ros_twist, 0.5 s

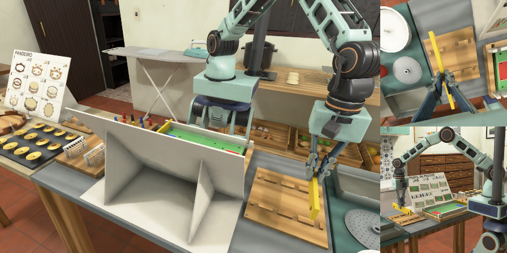R 468 399 931, 0 1 -100, -1 -100 -1, 9. Base. Camera 960 274 1296, -79 -36 -50, -42 91 1

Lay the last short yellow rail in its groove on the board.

twist: {linear: {x: -0.109, y: -0.134, z: 0.002}, angular: {x: 0.00, y: 0.00, z: 0.00}}
gripper: {position: 0.000}
cmd_vel: {linear: {x: 0.000, y: 0.000}, angular: {z: 0.000}}
